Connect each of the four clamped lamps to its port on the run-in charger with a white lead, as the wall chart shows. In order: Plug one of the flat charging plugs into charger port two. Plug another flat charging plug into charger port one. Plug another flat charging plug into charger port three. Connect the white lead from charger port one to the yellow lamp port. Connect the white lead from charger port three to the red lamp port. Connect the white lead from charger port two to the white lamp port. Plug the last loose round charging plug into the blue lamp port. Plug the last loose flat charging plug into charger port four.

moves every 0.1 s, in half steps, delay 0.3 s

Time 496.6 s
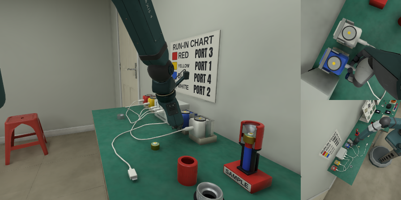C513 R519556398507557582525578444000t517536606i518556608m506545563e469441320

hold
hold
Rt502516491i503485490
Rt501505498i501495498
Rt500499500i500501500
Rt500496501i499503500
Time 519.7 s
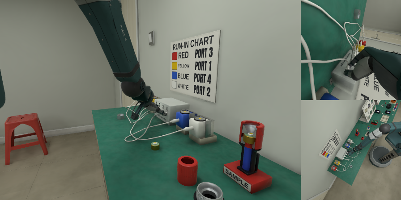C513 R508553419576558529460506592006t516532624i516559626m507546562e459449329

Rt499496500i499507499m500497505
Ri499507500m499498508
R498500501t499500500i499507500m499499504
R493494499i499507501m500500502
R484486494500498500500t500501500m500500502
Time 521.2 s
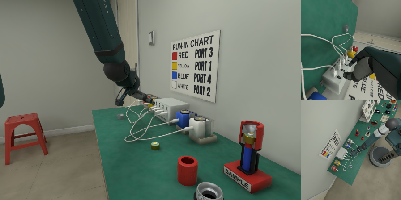C513 R494538413574558534455505589013t515527624i515567625m507543574e452430324

R496474491501504508500t500488500i500512500
R490446482501510517500t500482500i500517500
R487422475500516526500
R486416473498520531500
R487424475497522534500
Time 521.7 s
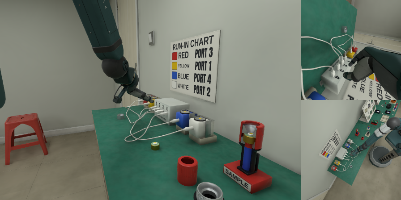C513 R493534412573560533456504590023t515521625i515574626m507544575e451425321

R490440476499522533500
R490460478499524533500
R491476480499524533500
R491488480499526533500
R491496480498526531500
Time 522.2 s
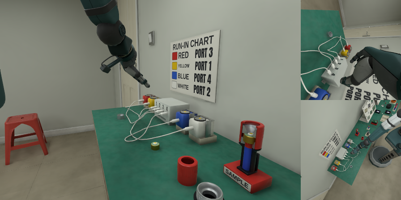C513 R489517406558579521473494596040t515509624i515584625m506544575e447410311

R491498480497526529500
R491498480497526529500
R490496478497528529500
R490496478499528529500
R491498480498528527500
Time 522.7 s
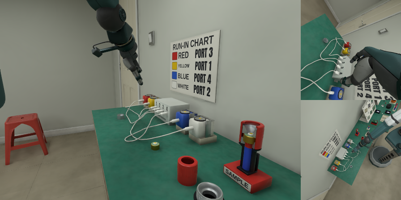C513 R486515400537592510498491600040t515509624i515584625m506544575e446407307

R491500480497528528500
R490500478497528528500
R492498477498528525500
R494498481498524520500
R496500486498520516500
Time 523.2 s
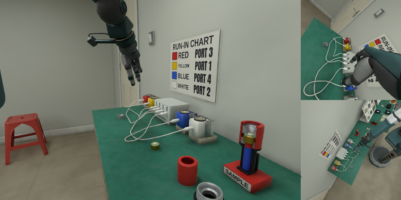C513 R482515394514599502524495597040t515509624i515584625m506544575e446405304

hold
R499500498499504503500
hold
R500500500500500500500
hold
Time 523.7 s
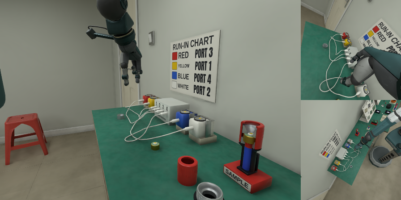C513 R481515391500600500540500591040t515509624i515584625m506544575e446404303

hold
hold
hold
hold
hold
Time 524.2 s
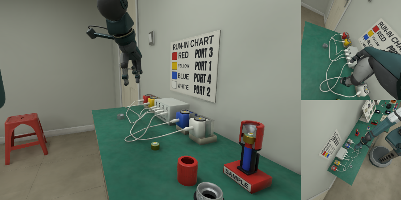C513 R481515391500600500541500591040t515509624i515584625m506544575e446404303

hold
hold
hold
hold
hold
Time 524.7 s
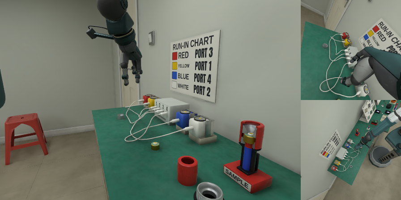C513 R481515391500600500541500591040t515509624i515584625m506544575e446404303

done
